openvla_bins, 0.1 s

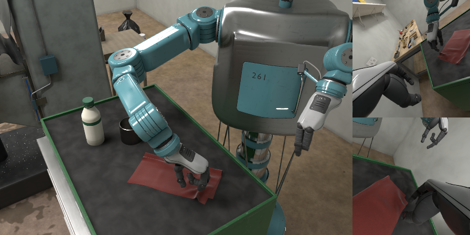R 41 176 823, 0 80 60, 96 18 -23, 16, tips 15 25 125, 15 69 125, 7 43 74. L 306 70 772, 0 81 59, 58 -48 66, 17, tips 15 -24 124, 15 -69 125, 7 -44 74. Camera 687, 0 -80 -61

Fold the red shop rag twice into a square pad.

111 123 131 128 127 127 43 128 128 128 128 128 128 128 128 128 117 131 129 126 140 136 46 128 128 128 128 128 128 128 128 128
